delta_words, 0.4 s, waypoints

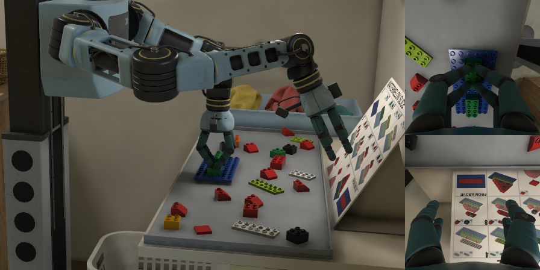R 302 384 1398, 48 88 -7, 13 0 99, 112, tips 19 -66 131, 19 66 131, -19 66 131, -19 -66 131. L 48 504 1637, 0 100 0, -99 0 15, 5, tips 19 11 131, 19 -10 131, -19 -11 131, -19 11 131. Base. Camera 559, 1 26 97, 100 -3 0

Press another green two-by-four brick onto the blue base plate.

R right 0t500500500i500500500m500500500r500500500 L right 2 up 14 away 7 open 41t500524501i500475501m500476501r500524501 B500500500
